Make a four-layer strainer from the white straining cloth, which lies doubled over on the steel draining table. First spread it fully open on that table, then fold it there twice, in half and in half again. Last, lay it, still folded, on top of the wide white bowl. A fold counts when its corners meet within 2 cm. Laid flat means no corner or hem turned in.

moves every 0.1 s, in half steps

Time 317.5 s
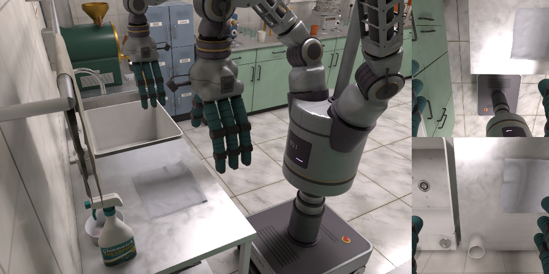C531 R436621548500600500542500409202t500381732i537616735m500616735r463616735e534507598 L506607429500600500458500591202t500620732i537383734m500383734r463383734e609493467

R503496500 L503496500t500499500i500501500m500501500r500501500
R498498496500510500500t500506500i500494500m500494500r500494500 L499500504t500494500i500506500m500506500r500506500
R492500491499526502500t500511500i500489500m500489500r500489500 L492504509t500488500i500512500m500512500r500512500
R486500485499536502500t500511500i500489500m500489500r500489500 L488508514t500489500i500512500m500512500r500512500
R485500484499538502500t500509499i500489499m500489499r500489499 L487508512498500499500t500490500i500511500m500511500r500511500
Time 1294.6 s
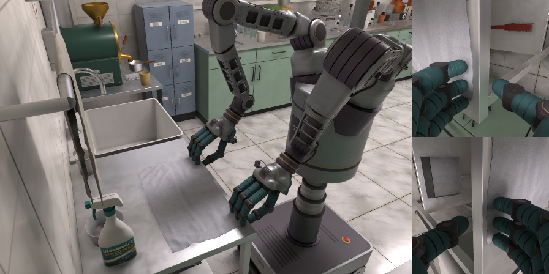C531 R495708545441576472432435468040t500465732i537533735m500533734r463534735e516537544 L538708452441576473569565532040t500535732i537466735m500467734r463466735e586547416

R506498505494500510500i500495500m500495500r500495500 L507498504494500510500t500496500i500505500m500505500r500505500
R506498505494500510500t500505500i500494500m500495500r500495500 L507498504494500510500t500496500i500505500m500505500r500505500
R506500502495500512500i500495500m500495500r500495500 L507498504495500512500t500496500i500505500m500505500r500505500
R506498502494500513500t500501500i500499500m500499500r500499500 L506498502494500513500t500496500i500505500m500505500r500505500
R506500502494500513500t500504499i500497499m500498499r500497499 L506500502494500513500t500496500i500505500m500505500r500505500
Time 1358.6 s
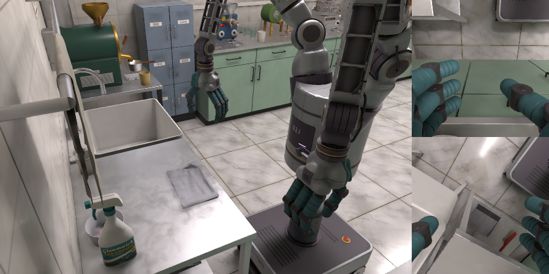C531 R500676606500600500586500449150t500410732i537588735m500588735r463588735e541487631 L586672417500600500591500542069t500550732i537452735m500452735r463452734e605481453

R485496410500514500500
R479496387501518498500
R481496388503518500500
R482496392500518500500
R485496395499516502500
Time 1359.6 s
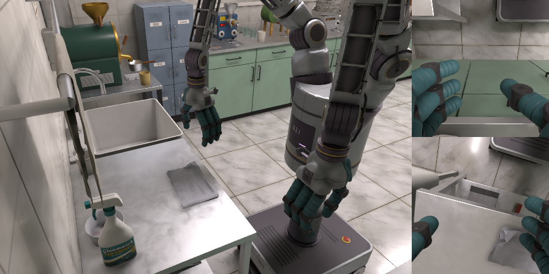C531 R491676553501600501564500423150t500410732i537588735m500588735r463588735e529493596 L586672417500600500591500543069t500550732i537452735m500452735r463452734e606481453

R493496401499518502500
R494498400499518502500
R496502401499520502500
R494510397499520502500
R497518394499522502500
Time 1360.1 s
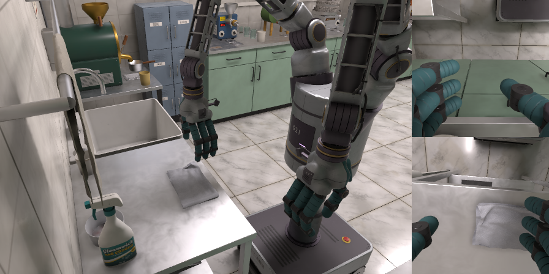C531 R489677526501600501548501412150t500410732i537588735m500588735r463588735e527498576 L586672417500600500591500542069t500550732i537452735m500452735r463452734e606481453

R500526394497522503500
R500532397497522503500
R500538405497522503500
R501540413497520503500
R501538438497512503500
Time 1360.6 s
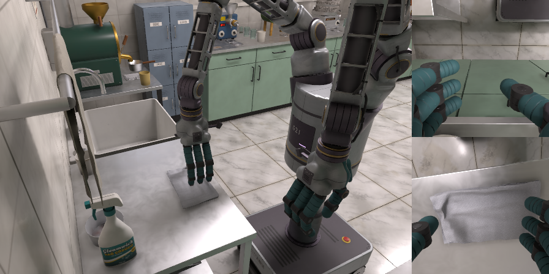C531 R488686499501600502528501404150t500410732i537588735m500588735r463588735e525510554 L586672417500600500591500542069t500550732i537452735m500452735r463452734e606481453

R502534464497506503500
R499530492
R496526507496500502500
R497524516496500502500
R497522516
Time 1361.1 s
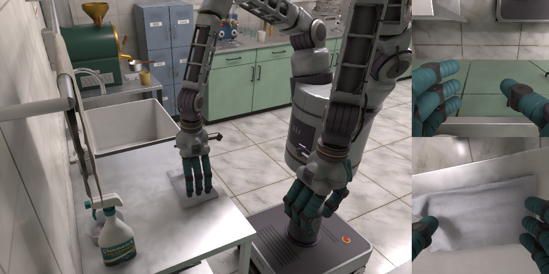C531 R488695495501600502525501403150t500410732i537588735m500588735r463588735e524517548 L586672417500600500591500543069t500550732i537452735m500452735r463452735e606481453

R498518514
R498516511
R499514510
R499510510 L503496503
hold
